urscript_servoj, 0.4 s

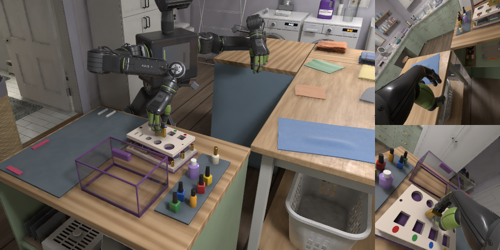R joints 112 49 -109 104 70 -107 120, 494 -334 113, 1 -5 -100, 30 -95 5, 6, tips 13 37 124, 22 57 125, 4 58 126, -10 43 56, -22 42 51. L joints 77 68 -42 125 88 -90 29, 400 249 203, 1 0 -100, -91 42 -1, 32, tips 15 -23 124, 24 -70 125, 7 -70 125, -10 -41 66, -21 -39 60. Torso joints 352. Base. Camera 1352 -825 698, -70 50 -50, 58 82 1
servoj([1.9533, 0.8553, -1.9041, 1.8101, 1.2190, -1.8661, 2.1024]) # right
rq_move(240) # right
set_thumb([0.013, 0.037, 0.124]) # right
set_index([0.022, 0.057, 0.125]) # right
set_middle([0.004, 0.058, 0.126]) # right
set_ring([-0.010, 0.043, 0.056]) # right
set_little([-0.022, 0.042, 0.051]) # right
servoj([1.3497, 1.1922, -0.7255, 2.1780, 1.5417, -1.5753, 0.5043]) # left
rq_move(170) # left
set_thumb([0.015, -0.023, 0.124]) # left
set_index([0.024, -0.070, 0.125]) # left
set_middle([0.007, -0.070, 0.125]) # left
set_ring([-0.010, -0.041, 0.066]) # left
set_little([-0.021, -0.039, 0.060]) # left
set_torso([0.352])
set_base([0.000, 0.000, 0.0000])

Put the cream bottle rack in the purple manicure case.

servoj([1.9386, 0.8575, -1.9015, 1.8133, 1.2098, -1.8624, 2.1085]) # right
rq_move(255) # right
set_thumb([0.015, 0.068, 0.108]) # right
set_index([0.020, 0.038, 0.117]) # right
set_middle([0.005, 0.043, 0.118]) # right
set_little([-0.021, 0.042, 0.051]) # right
servoj([1.3454, 1.1953, -0.7258, 2.1809, 1.5399, -1.5704, 0.5042]) # left
rq_move(169) # left
set_torso([0.354])
